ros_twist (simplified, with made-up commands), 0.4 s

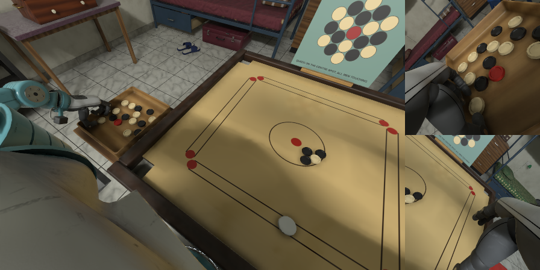R 526 -211 870, 0 0 -100, 100 0 0, 96, tips 15 -12 123, 21 106 124, 4 106 125. L 272 611 670, 0 0 -100, -98 -22 0, 22, tips 16 -21 107, 17 -72 108, 6 -43 74. Camera 222 49 1143, 44 40 -81, 67 -74 0

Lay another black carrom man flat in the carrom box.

right_twist: {linear: {x: 0.000, y: 0.000, z: 0.000}, angular: {x: 0.00, y: 0.00, z: 0.00}}
right_gripper: {position: 0.096}
right_thumb: {thumb_x: 0.000, thumb_y: 0.000, thumb_z: 0.000}
right_index: {index_x: 0.000, index_y: 0.000, index_z: 0.000}
right_middle: {middle_x: 0.000, middle_y: 0.000, middle_z: 0.000}
left_twist: {linear: {x: 0.015, y: -0.015, z: 0.133}, angular: {x: 0.00, y: 0.00, z: 0.00}}
left_gripper: {position: 0.021}
left_thumb: {thumb_x: 0.000, thumb_y: 0.000, thumb_z: 0.000}
left_index: {index_x: 0.000, index_y: 0.000, index_z: 0.000}
left_middle: {middle_x: 0.000, middle_y: 0.000, middle_z: 0.000}
